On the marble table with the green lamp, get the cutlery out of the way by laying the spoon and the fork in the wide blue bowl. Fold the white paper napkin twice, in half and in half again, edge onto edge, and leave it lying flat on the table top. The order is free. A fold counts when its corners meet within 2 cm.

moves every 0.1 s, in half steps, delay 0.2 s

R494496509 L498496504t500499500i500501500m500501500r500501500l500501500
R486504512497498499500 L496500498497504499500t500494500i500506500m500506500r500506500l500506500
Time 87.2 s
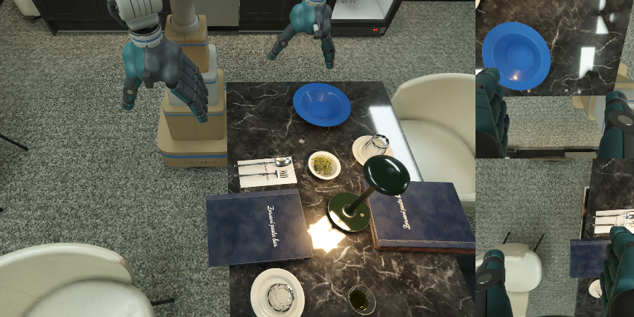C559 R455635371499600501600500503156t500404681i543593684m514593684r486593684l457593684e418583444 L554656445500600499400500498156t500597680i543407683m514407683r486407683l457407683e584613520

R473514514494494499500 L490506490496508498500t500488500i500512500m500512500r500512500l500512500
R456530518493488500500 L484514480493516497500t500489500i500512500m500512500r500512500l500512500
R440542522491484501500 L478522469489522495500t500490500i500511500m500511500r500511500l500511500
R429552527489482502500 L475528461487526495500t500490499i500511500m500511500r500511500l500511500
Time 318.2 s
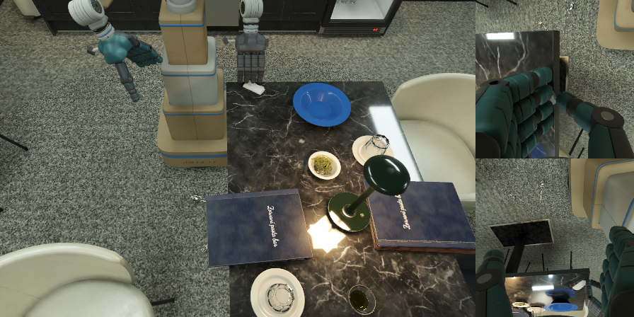C559 R413689451537593496512499599156t500404681i543593684m514593684r486593684l457593684e391630535 L516717483501588453498547588003t500515679i543486683m514486683r486486683l457486683e498616583

Li500501500m500501500r500501500l500501500
L499500503503500501500t500499500
L500498500510500500500t500498499i500502499m500502499r500502499l500502499
L501496497520500501500t500497499i500503499m500503499r500503499l500503499
L499496496524500500500
L499496496524500500500
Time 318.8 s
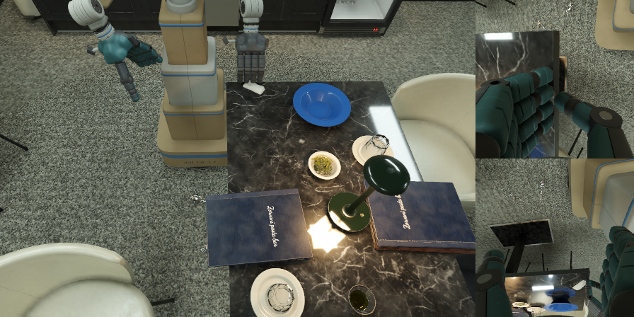C559 R413688451537593496512499599156t500404681i543593684m514593684r486593684l457593684e391630535 L516717483501589455498545589000t500513678i543487683m514487683r486487683l457487683e499617582

L499496496524500500500
L501496497524500500500
L501498497
L500500500507500500500i500501500m500501500r500501500l500501500
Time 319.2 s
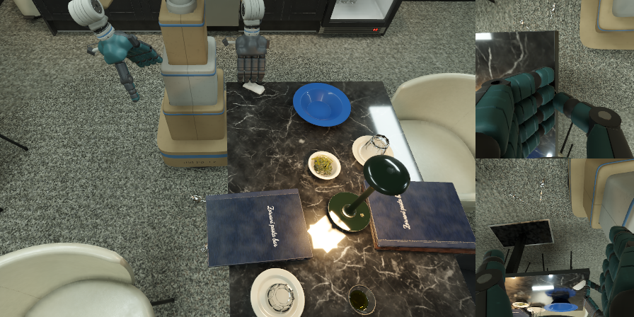C559 R413689451537593496512499599156t500404681i543593684m514593684r486593684l457593684e391630535 L516716482501596471497529596000t500510678i543489682m514489682r486489682l457489682e500620576

Lt500499500
hold
hold
L499500506503500501500i500501500m500501500r500501500l500501500
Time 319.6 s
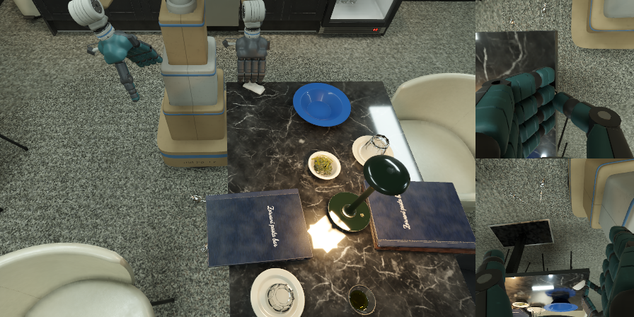C559 R413689451537593496512499599156t500404681i543593684m514593684r486593684l457593684e391630535 L516716481501597477497523597000t500510677i543489682m514489682r486489682l457489682e502622572

L500500507504500499500
L500500507507500500500t500501500i500500501m500500501r500500501l500500501
L499500506507500500500t500506502i500496501m500496501r500496501l500496501
L499500506507500500500t500509503i500494501m500494501r500494501l500494501
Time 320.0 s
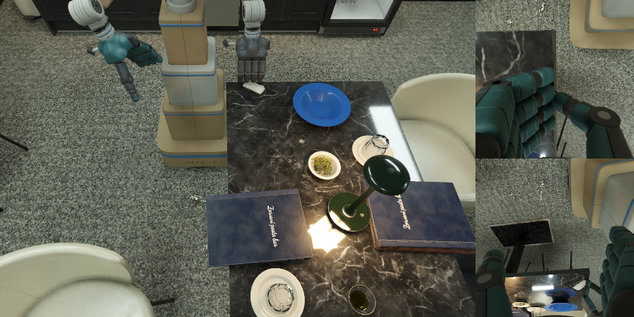C559 R413689451537593496512499599156t500404681i543593684m514593684r486593684l457593684e391630535 L516716482501598479497521598000t500510678i543490682m514490682r486490682l457490682e502622572

L499500506510500500500i500496501l500496501
L498500504514500500500t500508502i500494501m500493501r500493501l500494501
L499500503516500501500t500505501i500497501l500497501
L499498503516500501500t500507500i500495500m500491500r500491500l500495500
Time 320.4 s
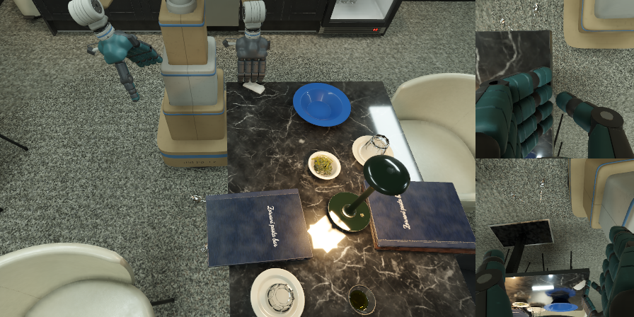C559 R413688451537593496512499599156t500404681i543593684m514593684r486593684l457593684e391630535 L516716483500599486497514599005t500517680i543485683m514485683r486485683l457485683e503623570

L499498503517500500500t500503500i500498500m500494500r500494500l500498500
L499498503517500500500t500506500i500495500m500490500r500490500l500495500
L499498503517500500500t500504500i500498500m500493500r500493500l500498500
L499498503517500500500t500507500i500495500m500489500r500489500l500495500
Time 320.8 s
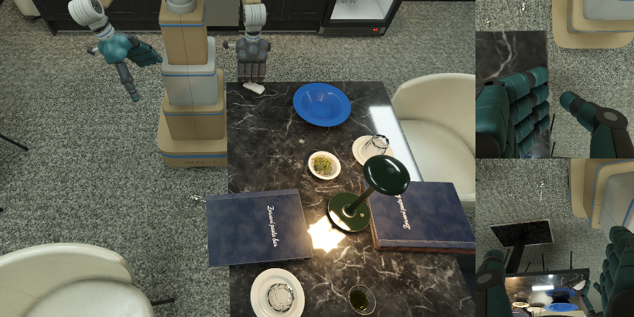C559 R413689451537593496512499599156t500404681i543593684m514593684r486593684l457593684e391630535 L516715483500600497497503600016t500522680i543480683m514480683r486480683l457480683e504625565

L499498503514500500500t500504500i500498501m500492501r500492501l500498501
L499498503509500499500t500506500i500496501m500488501r500489501l500496501
Lr500490501
Lm500490500r500490500
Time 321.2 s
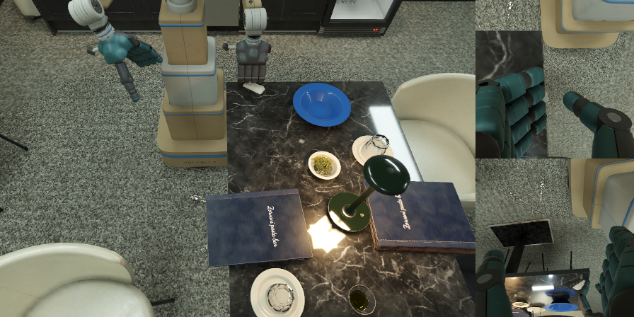C559 R413689451537593496512499599156t500404681i543593684m514593684r486593684l457593684e391630535 L516715484500600507497493600028t500527680i543474683m514474683r486474683l457474683e506627559

L499502498
L499502496501496502500
L499502491501490502500i500502500m500494500r500494500l500502500
L500502486502480499500m500495500r500495500
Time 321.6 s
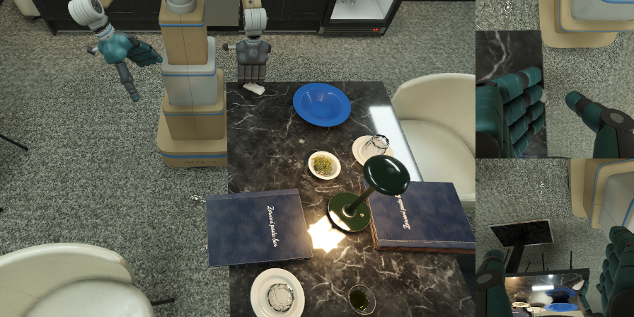C559 R413688451537593496512499599156t500404681i543593684m514593684r486593684l457593684e391630535 L516714484500600508497492600035t500531680i543469683m514469683r486469683l457469683e506627558

L498502480502474499500
L499502474502470499500m500495501r500495501
L500502471500466500500m500496501r500496501
L500502471500464500500
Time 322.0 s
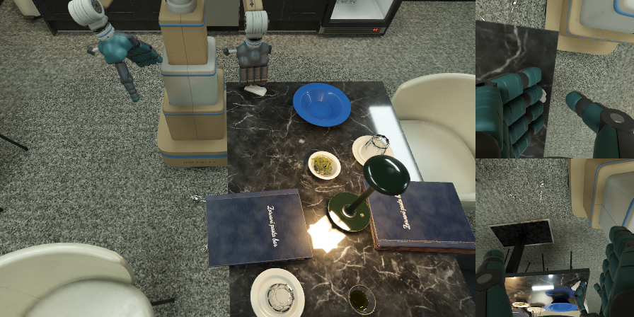C559 R413689451537593496512499599156t500404681i543593684m514593684r486593684l457593684e391630535 L516714480498600508482491598035t500531680i543470683m514470683r486470683l457470683e508628555

L501502470502466499500
L501502470502466499500m500496501r500496501
L500502471500466500500r500497501
L500502471500468500500m500497501
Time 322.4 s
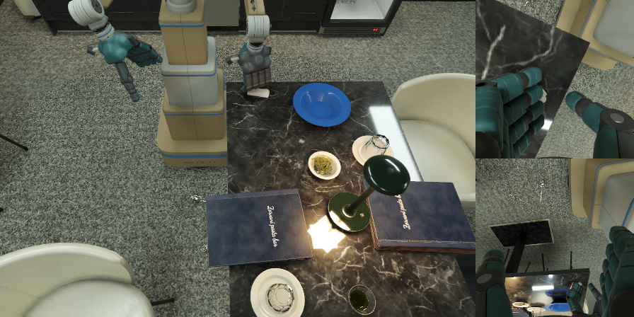C559 R413688451537593496512499599156t500404681i543593684m514593684r486593684l457593684e391630535 L516714473496600508457491590035t500531680i543470683m514470683r486470683l457470683e510629549

L501502473500470500500
L501502480500478500500r500497501
L501500487500486500500
L499490496499492498500
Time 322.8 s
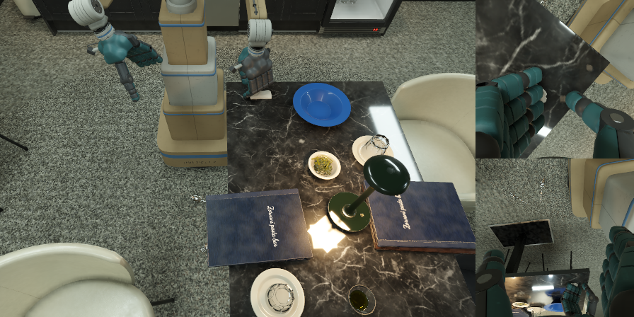C559 R413689451537593496512499599156t500404681i543593684m514593684r486593684l457593684e391630535 L516714467495600507438491578034t500531680i543471683m514471683r486471683l457471683e513629544

L499478498m500497501
L498470501498500497500m500498501r500500501
L501470502498504497500m500501500r500501500
L501480502497512499500
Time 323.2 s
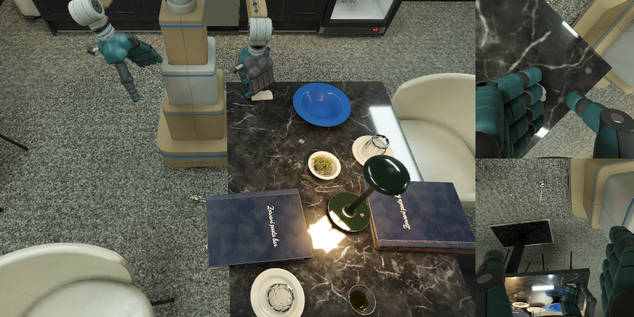C559 R413688451537593496512499599156t500404681i543593684m514593684r486593684l457593684e391630536 L516712466495600505434493575035t500531680i543470684m514470684r486470684l457470684e513629543

L502488499497522499500m500501500r500501500
L502492499497530499500
L502492499497536499500
L504492499499536498500
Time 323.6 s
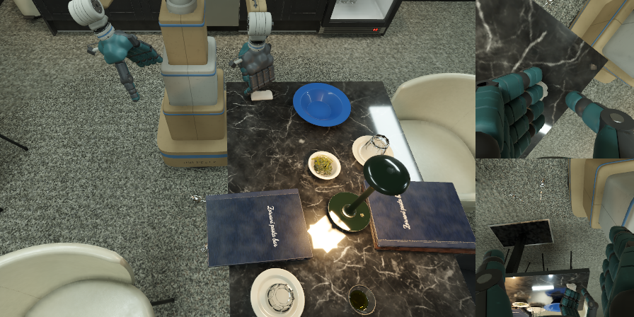C559 R413688451537593496512499599156t500404681i543593684m514593684r486593684l457593684e391630536 L517708466497600504443495582034t500531680i543471684m514471684r486471684l457471684e512629545

L504492499499536498500
L504492499497536499500
L504494499497536499500
L506494501497534499500
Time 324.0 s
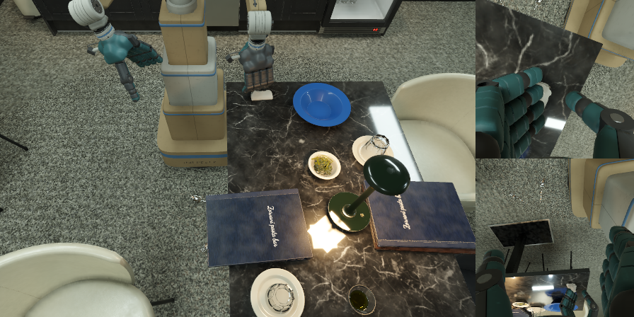C559 R413688451537593496512499599156t500404681i543593684m514593684r486593684l457593684e391630536 L518707465499600503468497595034t500531680i543471684m514471684r486471684l457471684e512629545

L503494501497532499500
L501496502497524499500
L501496502499514498500
L501496502500506500500
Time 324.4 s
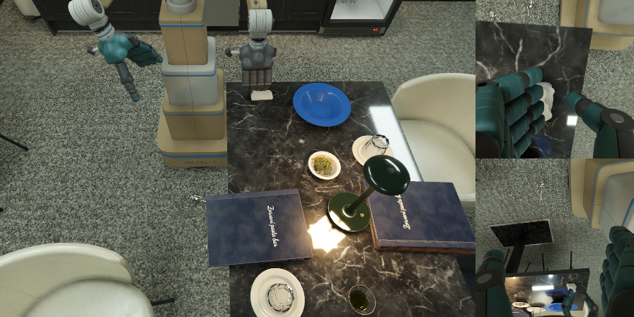C559 R413688451537593496512499599156t500404681i543593684m514593684r486593684l457593684e391630536 L519706465500600501493499600034t500531680i543471684m514471684r486471684l457471684e512629546

L500496500500502500500
hold
hold
R491492494498500501500 L500484507494500499500t500497500i500503500m500503500r500503500l500503500
R482482481 L503466515487500499500i500501500m500501500r500501500l500501500
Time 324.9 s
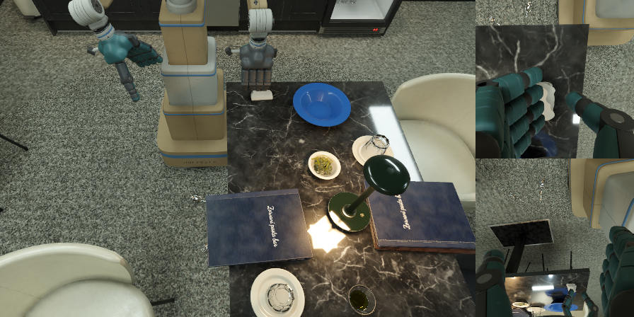C559 R413689451537593496512499599156t500404681i543593684m514593684r486593684l457593684e391630536 L519706465500600501498499600034t500531680i543471684m514471684r486471684l457471684e513629546

R469470466499502503500 L509446530478500500500t500492498i500504499m500504499r500504499l500504499
R455464453499504503500 L519434545473500499500t500499500i500501500m500501500r500501500l500501500
R447458442499506503500 L533438562470500499500t500494498i500503499m500503499r500503499l500503499
R444454437499506503500 L543448577470500499500t500501500i500501500m500501500r500501500l500501500
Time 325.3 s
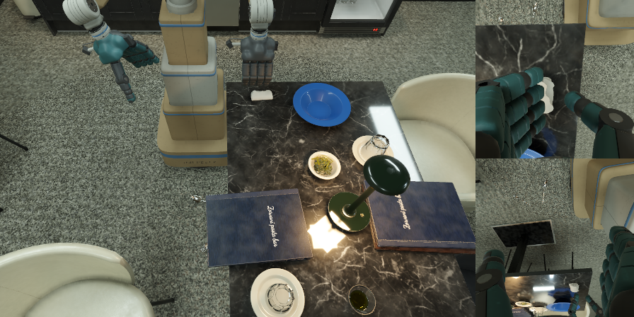C559 R410685446536593495513500599156t500404681i543593684m514593684r486593684l457593684e386630532 L521700468500600492498508600029t500528680i543473683m514473683r486473683l457473683e512627556

R445450434499506503500 L549454585470498499500t500498500
R445452434499506503500 L551454584468498500500t500494499i500502500m500502500r500502500l500502500
R445452434499504503500 L549458581470500499500t500492497i500503499m500503499r500503499l500503499
R444452437501504504500 L544462574473500499500t500503501i500501500m500501500r500501500l500501500
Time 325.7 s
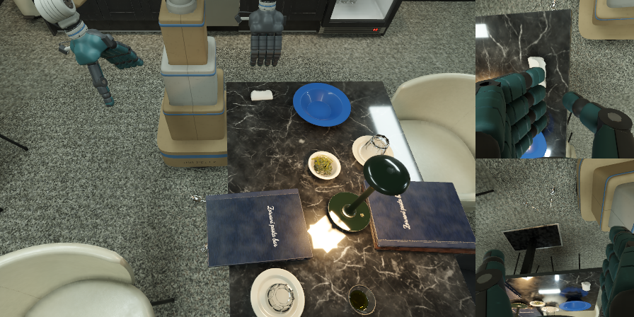C559 R398676433534594494517500598156t500404681i543593684m514593684r486593684l457593684e370628518 L529688482501595470497530595025t500526679i543475683m514475683r486475683l457475683e521614584

R446456440499506503500 L531468556480500499500
R452460445498506504500 L522478538487500499500t500506502i500499501m500499501r500499501l500499501
R463470457 L511488519492500498500
R476478473498502501500
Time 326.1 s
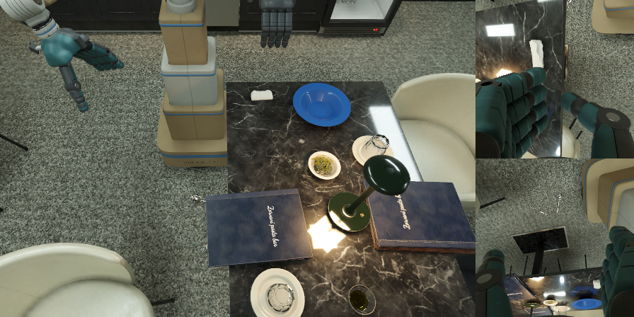C559 R386666419531595494521500598156t500404681i543593684m514593684r486593684l457593684e357621503 L539680497501588453497547588022t500524679i543476683m514476683r486476683l457476683e534590605

R488488489
hold
hold
hold
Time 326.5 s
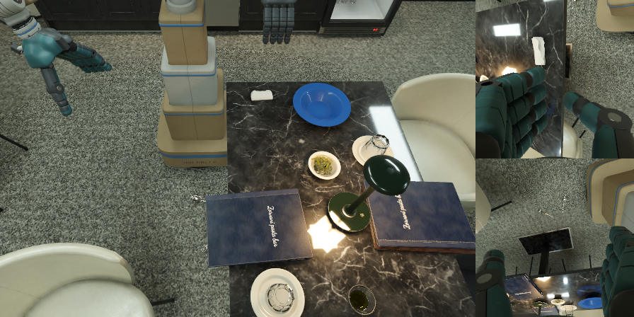C559 R380662412530595493523500597156t500404681i543593684m514593684r486593684l457593684e352617496 L540679499501586450498551586025t500527680i543476684m514476684r486476684l457476684e535586607

hold
hold
L501498502
L501500502
hold
